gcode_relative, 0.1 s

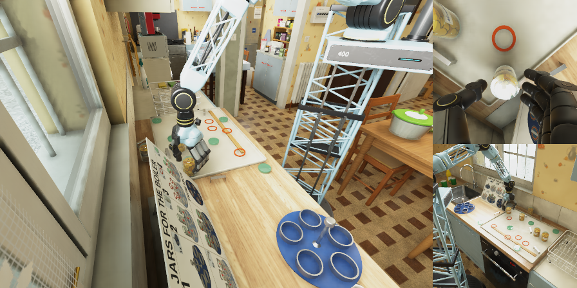R 606 -510 75, -1 0 -100, 3 100 0, 73, tips 0 -50 176, 30 47 178, 0 47 178, -30 47 178. Camera 1113 -154 589, -75 -34 -57, -43 90 2

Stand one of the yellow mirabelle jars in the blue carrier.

G91 G1 X0.0 Y0.0 Z0.0 A0.0 B0.0 C0.0 S65.7
M100 (thumb) 0.0 3.0 0.0
M100 (index) 0.0 -3.0 0.0
M100 (middle) 0.0 -3.0 0.0
M100 (ring) 0.0 -3.0 0.0
